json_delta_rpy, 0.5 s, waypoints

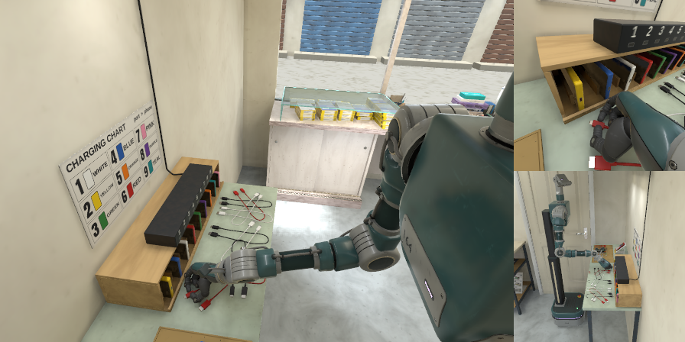R 514 -180 -1, 40 35 -85, 66 -75 0, 2, tips 19 34 106, 19 57 108, 6 45 64, -10 43 57, -22 41 52. Base. Camera 291 280 731, 9 -84 -54, -99 -12 3

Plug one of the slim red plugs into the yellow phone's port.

{"arm": {"position": {"x": 0.6, "y": 0.6, "z": -2.6}, "rotation": {"roll": 0.0, "pitch": 0.1, "yaw": 0.1}, "grip": 0.12, "thumb": {"thumb_x": -1.0, "thumb_y": -6.9, "thumb_z": 1.0}, "index": {"index_x": -1.1, "index_y": 8.8, "index_z": -0.1}, "middle": {"middle_x": 0.0, "middle_y": 0.0, "middle_z": 1.9}, "ring": {"ring_x": 0.1, "ring_y": -0.9, "ring_z": 2.1}, "little": {"little_x": -0.2, "little_y": 0.0, "little_z": 1.0}}, "base": {"forward": -0.2, "left": -0.2, "turn_left": 0.0}}
